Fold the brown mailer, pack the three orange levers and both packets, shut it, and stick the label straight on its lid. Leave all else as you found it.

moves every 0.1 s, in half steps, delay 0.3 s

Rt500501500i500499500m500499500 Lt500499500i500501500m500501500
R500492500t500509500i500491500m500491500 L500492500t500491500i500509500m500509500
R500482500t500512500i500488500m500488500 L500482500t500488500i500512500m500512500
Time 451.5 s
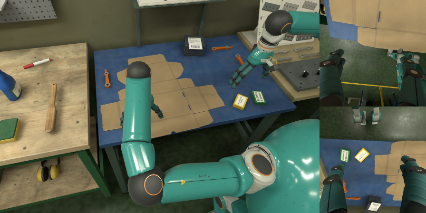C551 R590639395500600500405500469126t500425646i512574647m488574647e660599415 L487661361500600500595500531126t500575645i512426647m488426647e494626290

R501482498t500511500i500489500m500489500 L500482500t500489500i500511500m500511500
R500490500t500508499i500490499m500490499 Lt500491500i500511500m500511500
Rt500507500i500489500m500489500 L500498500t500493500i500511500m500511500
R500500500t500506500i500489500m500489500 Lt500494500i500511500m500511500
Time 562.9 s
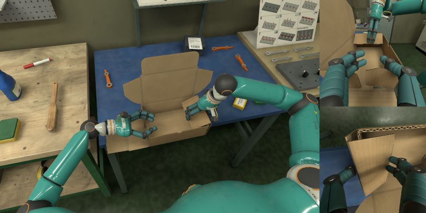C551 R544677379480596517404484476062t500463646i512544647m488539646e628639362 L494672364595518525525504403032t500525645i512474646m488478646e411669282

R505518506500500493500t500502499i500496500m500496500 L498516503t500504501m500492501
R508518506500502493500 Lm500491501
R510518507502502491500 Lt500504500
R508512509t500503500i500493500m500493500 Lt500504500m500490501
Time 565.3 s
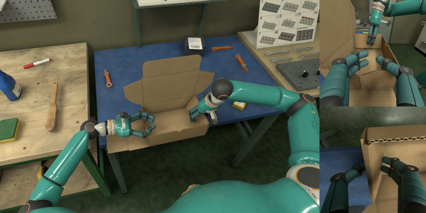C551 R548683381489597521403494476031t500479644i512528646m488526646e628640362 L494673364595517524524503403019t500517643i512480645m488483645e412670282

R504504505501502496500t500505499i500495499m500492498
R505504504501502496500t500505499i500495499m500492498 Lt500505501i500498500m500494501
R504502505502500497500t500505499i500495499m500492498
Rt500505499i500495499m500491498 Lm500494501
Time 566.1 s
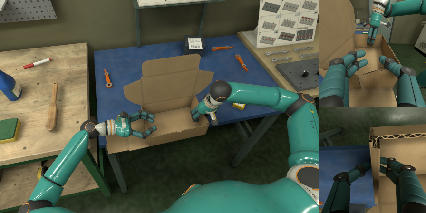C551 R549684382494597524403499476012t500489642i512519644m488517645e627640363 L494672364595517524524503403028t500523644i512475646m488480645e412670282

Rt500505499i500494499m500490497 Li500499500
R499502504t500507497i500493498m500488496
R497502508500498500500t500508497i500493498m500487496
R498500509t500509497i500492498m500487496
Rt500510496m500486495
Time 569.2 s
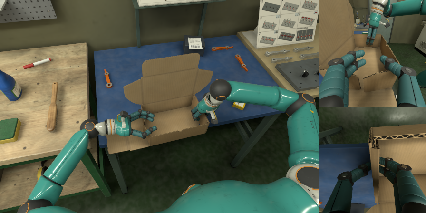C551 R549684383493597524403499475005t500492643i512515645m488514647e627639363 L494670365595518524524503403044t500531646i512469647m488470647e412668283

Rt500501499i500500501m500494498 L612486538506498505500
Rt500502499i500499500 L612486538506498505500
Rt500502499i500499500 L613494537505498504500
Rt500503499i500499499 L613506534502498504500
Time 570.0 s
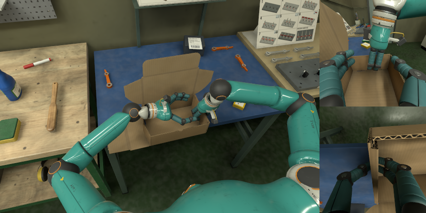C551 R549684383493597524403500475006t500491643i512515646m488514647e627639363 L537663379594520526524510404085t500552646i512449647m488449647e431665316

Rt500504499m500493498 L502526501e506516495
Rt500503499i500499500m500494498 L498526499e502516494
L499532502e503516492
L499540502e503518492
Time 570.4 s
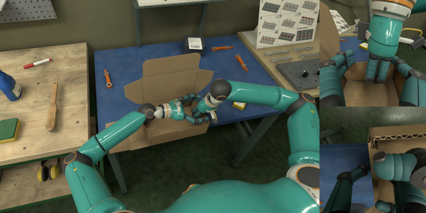C551 R550684383493597524403499475005t500492643i512515645m488514647e627639363 L545669381594519527525510404086t500552646i512449647m488449647e435667318

Rm500493498 L499542502e503514492
Rm500494498 L499542502m500501500e502512494
Rm500493498 Lt500501500e501508496
Rt500505498
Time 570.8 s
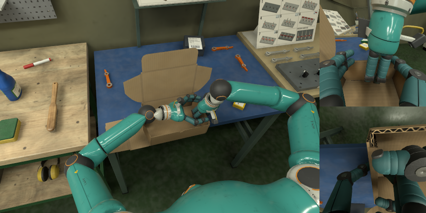C551 R550684383493597524403500475006t500491643i512515646m488514647e627639363 L545669381595517527525509404085t500551645i512449647m488448647e435669317

Rt500506497i500498499m500492497 Lm500502500
hold
Lt500502500
hold
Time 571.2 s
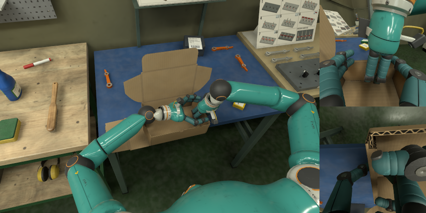C551 R550684383493597524403500475006t500491643i512515646m488514647e627639363 L545669381595517527525509404085t500551645i512449647m488448647e436670317

R499498502t500503499i500499500m500496499 L499530502t500496500i500504500m500506500
R499496502t500500501i500500501m500500501 L499510502t500495500
R498494503t500498500i500502500m500502500 L498490503
R498492503500498500500t500497500i500503500m500503500 L498470503504500505500i500504499
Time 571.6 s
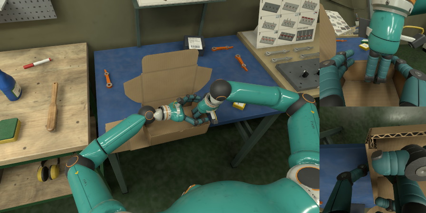C551 R550684383493597524403500475006t500491643i512515645m488514647e627639363 L545669381595517527526509404086t500552645i512449647m488448646e435670317

R498474499498498499500t500496499i500504499m500504499 L474458495i500504499m500506500
R502446491494500498500t500490500i500509500m500508499 L429468484t500503500i500500499m500501500e450480467
R500428487491500498500t500481501i500517500m500515499 L395480475t500492500i500507500m500509500
R494424485491500498500t500478502i500519501m500517499e485444506 L388488472t500499500i500502500m500503500
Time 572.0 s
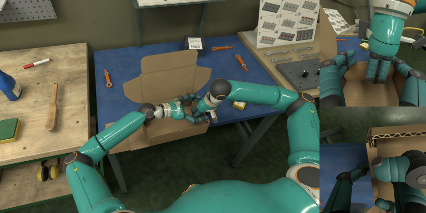C551 R549683383493597523403499474010t500489644i512516646m488516648e627639363 L545667382594520526525510404077t500548645i512453647m488453646e434666318

R478434483490500497500i500512501e473430509 L388494472t500496500
R454456477490500497500t500490501e455438513 L388498472
R435476473490500500500m500503500e437466517 L388502472
R426482471490500500500e427484517 L388500472
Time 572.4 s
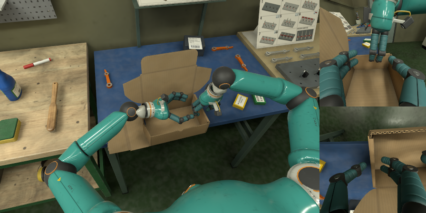C551 R548667380494598518403499474045t500470645i512533646m488531647e623627365 L523661376594520527525511404068t500544645i512458646m488459646e419663303

R443490479493500500500 L389502470504502501500
R472496491497500500500 L389502467511502506500
L402506463523502513500
L422508460540502523500
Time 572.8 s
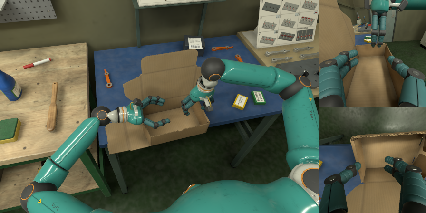C551 R537662375495599511403498474055t500464646i512536647m488535646e612622367 L502661371594521527525511404069t500544645i512458646m488458646e412663291

L436510458550502531500
L442510458554502531500e482484425
L444510457554502531500
L446510459554502531500
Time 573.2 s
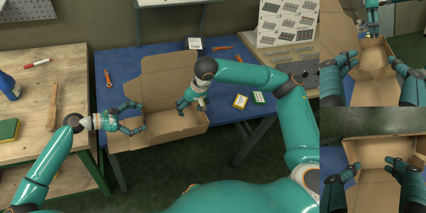C551 R533661374495599510403498474055t500463646i512536647m488535646e608622368 L482662363592525530522530407069t500544645i512458646m488458646e406661275

L446510459553502533500
L446512459551502532500
L444522457551504532500
L443538456551504532500
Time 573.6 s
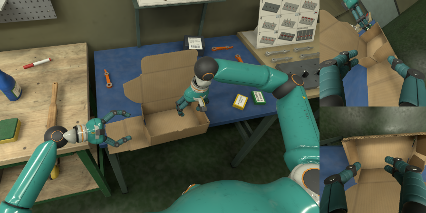C551 R533661374495599510403498474055t500463646i512536647m488535646e608622368 L469664354585533540508568427069t500544645i512458646m488458646e404659259

L443558456546502528500
L444578457542502524500
L445592460537502521500e556562440
L446596461536502522500
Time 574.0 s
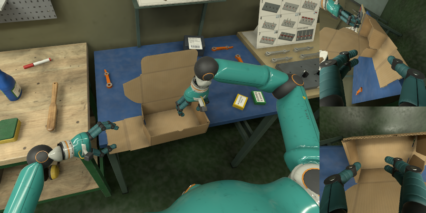C551 R533661374495599510403498474055t500463646i512536647m488535646e609622368 L456670343577535553485591462069t500544645i512458646m488458646e411671238

L460574470527502518500
L482536484
L495510496503500502500
hold
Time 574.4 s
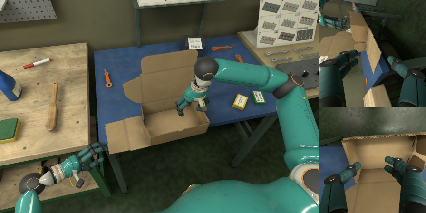C551 R533662374495599510403498474055t500463646i512536647m488535646e608622368 L444689335573531561470595488069t500544645i512458646m488458646e423683227

hold
hold
L502498501
R501500498 L503496500
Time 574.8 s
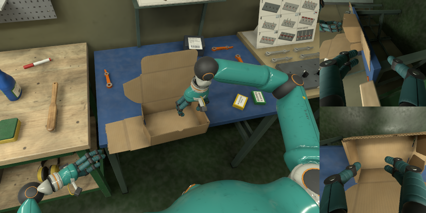C551 R533661374495599510403498474055t500463646i512536647m488535646e608622368 L443691333572531562468594491069t500544645i512458646m488458646e424684227

hold
hold
hold
R495528519502498501500 L501542496
R489554537504498501500 L503582492500498500500
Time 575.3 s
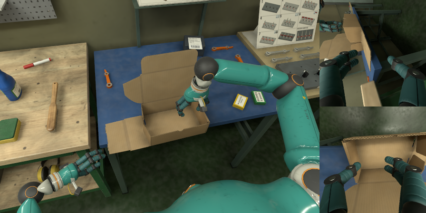C551 R533661374495599510403498474055t500463646i512536647m488535646e609622368 L443691333572531562468594491069t500544645i512458646m488458646e423683227

R487568543506498502500 L511596496
R487568540508498503500 L517588501500498500500
R489572534509498505500 L526562512
R492570527509500505500 L533530523
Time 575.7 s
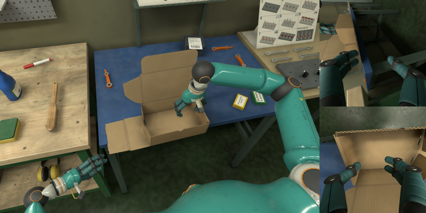C551 R531671380494599512404498473055t500463646i512536647m488535646e608627369 L444704332572531563468594491069t500544645i512458646m488458646e429689226

R498560516506500505500 L538514529e503508515
R500544507 L538504526
R500536503503500502500 L518474516
R499532502 L498448503
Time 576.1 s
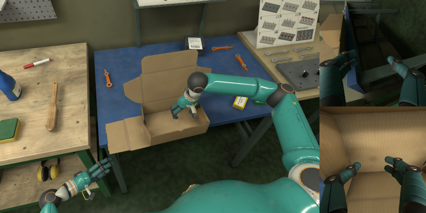C551 R530684386492598517404497472055t500463646i512536647m488535646e608634368 L450713336571530563468594490069t500544645i512458646m488458646e432693228

R500526500 L492434497
L499432502499500502500
L508430506498502506500
Ri500502501 L515430509494504511500m500499500
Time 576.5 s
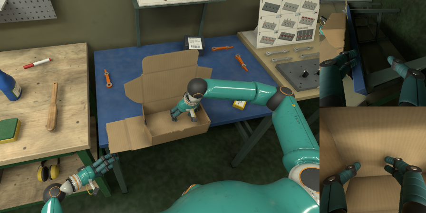C551 R529688386490598520404496472055t500463645i512535646m488535646e609637368 L452706338571531563468594490069t500544645i512458646m488458646e431692230

Rt500501501 L524432511493508512500
L530436513492510514500
L535440517491510515500e446446544
Rt500502501i500502502 L539444522491510515500e446442557
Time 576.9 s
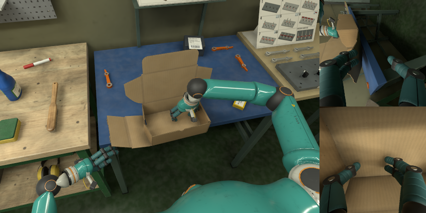C551 R529688386491598520404496472056t500462645i512535646m488535646e609637368 L456689339571538560461591488069t500544645i512458646m488459646e421683232

Re503504500 L544448529489512514500m500498500e451442571
L547452534489512514500e457440583
Rt500502501i500503502 L550456536491510515500i500500501m500498501
L550462536491508515500
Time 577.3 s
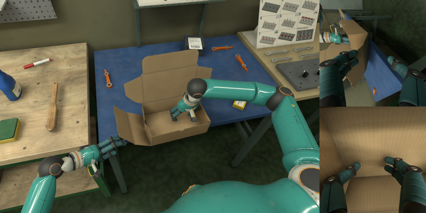C551 R529688386491598520404496472056t500462645i512535646m488535646e609637368 L464678343570550551450585485069t500544645i512458646m488459646e410671244

L555468537492504517500m500501500
L556474535493502520500
Rt500502501i500504502 L554474539492502524500i500498500e504462609
L547474544491502528500e516466621
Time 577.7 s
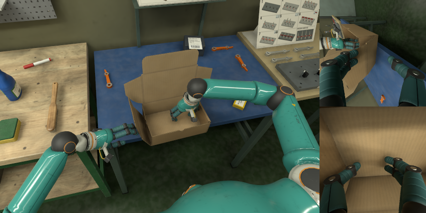C551 R529688386491598520404496472055t500463645i512535646m488535646e609636368 L474670349567560543441579483069t500544645i512459647m488456647e404661258

L549482548490502533500i500497500e530466632
L551492549488500536500e546468637
L551508549488500539500
L546524545489500544500i500495500
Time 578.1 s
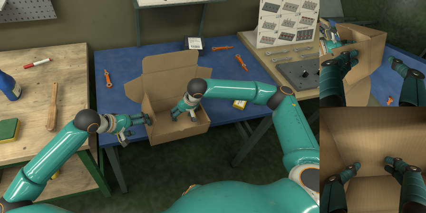C551 R529688386491598520404496472055t500463646i512535647m488535646e609636368 L484665357555574538427565479068t500544645i512460647m488458647e405652281

Ri500505501 L531540532487500550500
Rt500502500 L518550516486500555500i500496500
L507540508491500538500
Rt500502500 L502518504i500499501
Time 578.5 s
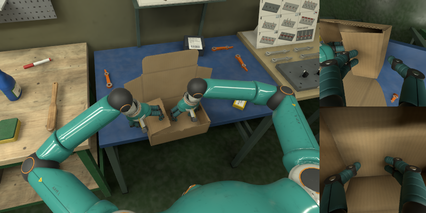C551 R529688386491598519404496472055t500463646i512535647m488535646e609636368 L493670366526592529409533474069t500544645i512457646m488458647e420644314

L499506502499500504500
Li500502501
L500502503
Li500504500
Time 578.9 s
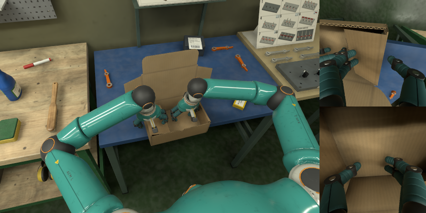C551 R530688386491598519404496472055t500463645i512536646m488535646e609636368 L494675367510596525405517473071t500544645i512454647m488458647e426643320

hold
L498504503i500504500
Ri500505502 L496506505
Li500504500
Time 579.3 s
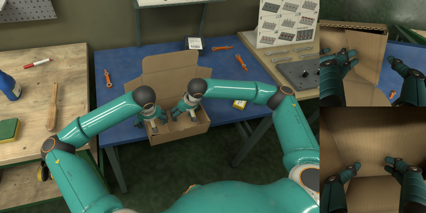C551 R530688386491598520404496472055t500463645i512536646m488535646e609636368 L494675366509597525405516473070t500544645i512455647m488458647e426642320

hold
Rt500501501 Li500505500
hold
L499504504t500495500i500506500m500505500
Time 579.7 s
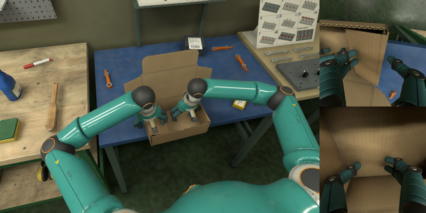C551 R530688386490598519404496472055t500463645i512536646m488535646e609636368 L494675367509596525405516473070t500544645i512456647m488458647e426643320

L499508504i500505500
L498512503t500495500m500505500
L499514502t500495500i500500499m500505500
L499514502t500495500i500499500m500505500
L498512503t500495500i500499500m500505500
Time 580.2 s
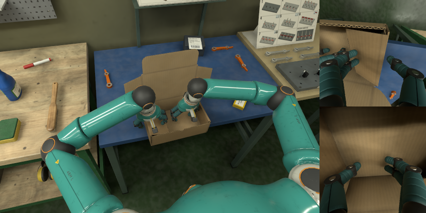C551 R530688386490598520404496472055t500463646i512536647m488535646e609636368 L494676367509596525405516473064t500541645i512457647m488461647e426643320

L498512503499500502500t500495500m500500501
Rt500501500 L495512504499500504500t500495500m500499500
L495512504499500504500t500495500m500499500
R500524500 L493512502499500504500t500495500
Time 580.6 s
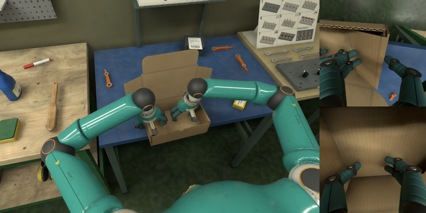C551 R530688386490598520404496472055t500463646i512535647m488535646e609636368 L494678367509597524405516473057t500535645i512457647m488465647e426644320

R500520500 L493512502498500506500t500495500
R500518500i500506501 L492512504498500506500t500495500
R500514500 L494510505499500504500t500495500
R500512500 L493510502501500506500t500495500
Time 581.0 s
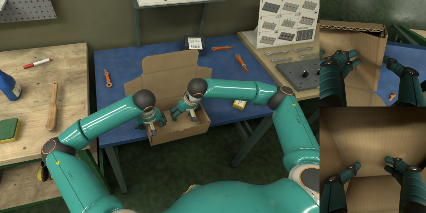C551 R530688386490598519404496472055t500463645i512535647m488535646e610636368 L493680366507597524405514473053t500530645i512457647m488463647e426645320

R500510500 L493510502501500506500t500495500
L493510502499500504500t500495500m500501500
L493510502498500506500t500495500m500501500
L492508501498500506500t500495500m500501500
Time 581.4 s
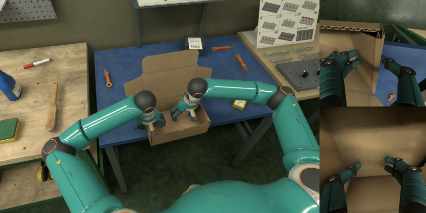C551 R530688386490598519404496472055t500463645i512536647m488535646e610636368 L492681367504597524404510473047t500524645i512457647m488463646e426645320

L493508502499500504500t500495500m500500501
L493508502499498504500t500495500
Rt500500501 L493508502500498507500t500495500
L493506502t500495500m500501500
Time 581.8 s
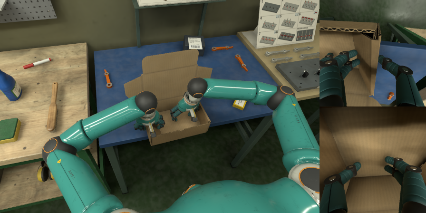C551 R530688386490598519404496472055t500464646i512536647m488535646e610636368 L490683367500597523404506473041t500517645i512457647m488462646e426645320

L492506501499500504500t500495500m500501500
Rt500499500 L492506501499500504500t500495500e499490502
L493504502499500504500t500495500m500501500e499486502
Lt500499500i500501500e499490502
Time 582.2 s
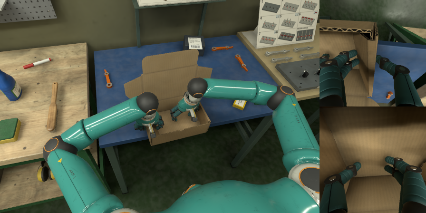C551 R530688386490598519404496472055t500464646i512537647m488535646e610636368 L489684367497597523404503473036t500512645i512457647m488461647e427644320

Ri500503501 Lt500493497i500507500m500508499
Rt500499500 Lt500486491i500515498m500515497
R500510500i500503500 Lt500478485i500523496m500523495
Ri500503500 Lt500480487i500519497
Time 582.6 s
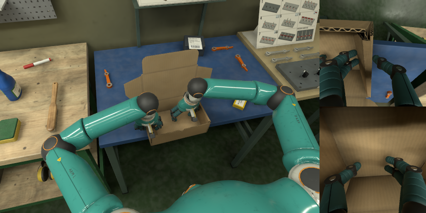C551 R530688386490598519404496472056t500464646i512537647m488535646e610636368 L488684367495597523404501473032t500507645i512457647m488460647e426642321

Ri500503500 L502500501t500479488i500517497m500519496
hold
Ri500502501 L506500502
L510500503
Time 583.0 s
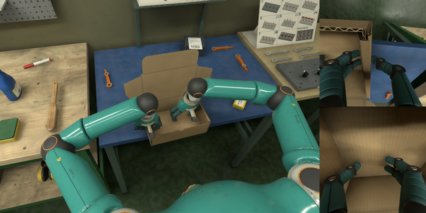C551 R529688386490598519404496472056t500463645i512537647m488535646e610636368 L488685367494597523404501473020t500503642i512465646m488467646e426642321

hold
Rt500501500
Rt500502500 L508500503i500511498m500513497
Lt500479488i500513498m500515497
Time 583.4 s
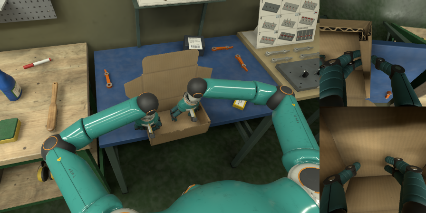C551 R529688386490598519404496472057t500461646i512535647m488535646e610636368 L488685367494597523404501473015t500502643i512469646m488470645e427643321

Rt500503500 Lt500479488m500515497
Li500512497
Rt500504500
Ri500505500 Lt500482489i500511497m500515496
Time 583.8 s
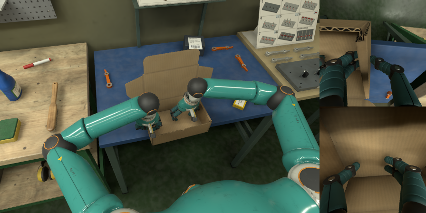C551 R530688386490598519404496472057t500461646i512535647m488535646e610636368 L488685367494597523404500473011t500500642i512471645m488473645e427643321

Rt500504500
Ri500505500
hold
Ri500504501
Rt500504500 Lt500484490
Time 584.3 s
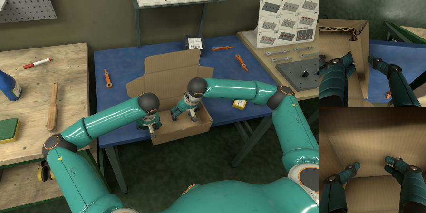C551 R530688387491598519404496472057t500462646i512536646m488535646e610636368 L488685367494597523404500473004t500496642i512475645m488476645e427643321

Ri500503501 L504498501500498500500t500488494i500506498m500511497
L503498500500496500500t500491496i500504499m500508498
L500498500500496500500t500493497i500502499m500506498
Lt500495498i500501500m500505499
Rt500504500 L502500501i500500499m500505499
Ri500502501 Lm500504499
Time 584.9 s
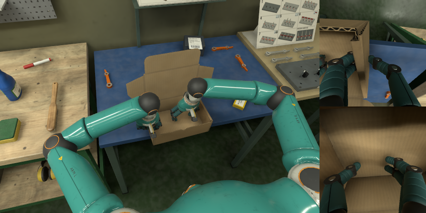C551 R530688387491598519404496472056t500463646i512537646m488535646e610636368 L488684367493597523404500471005t500497643i512474645m488475646e427643321

Lt500496498i500501500m500505499
Rt500504499
Ri500502501
Li500501500
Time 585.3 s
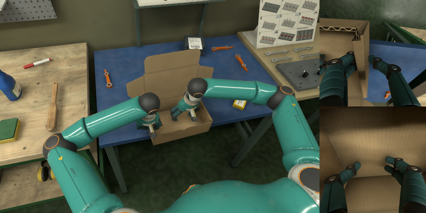C551 R530688387491598519404496472056t500463646i512537647m488535646e610636368 L488684367493597523404500471006t500497644i512473645m488474646e427642322

Rt500502500 Lt500497498
Rt500501500
R501506498t500499501i500504501m500502500
R501488498t500488501i500514500m500510500 Lm500504499
